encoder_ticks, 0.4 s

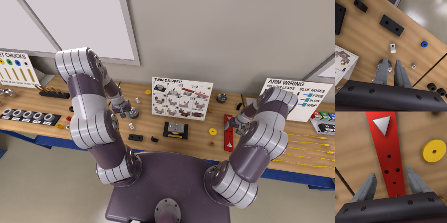R joints 28 57 16 85 0 21 -21, 439 -390 48, 0 0 -100, 11 99 0, 74. L joints 24 25 21 112 0 22 -4, 371 328 183, 0 0 -100, -36 93 0, 19. Torso joints 841. Base. Head 8 57. Camera 12 9 853, 53 8 -84, 14 -99 0
2366,2701,2231,3015,2047,2290,1805,74,2325,2330,2285,3323,2054,2300,2006,19,841,0,0,2048,2143,2699

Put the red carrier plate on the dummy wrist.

2363,2740,2234,2986,2047,2279,1809,74,2325,2330,2285,3323,2052,2300,2007,19,841,0,0,2048,2143,2699
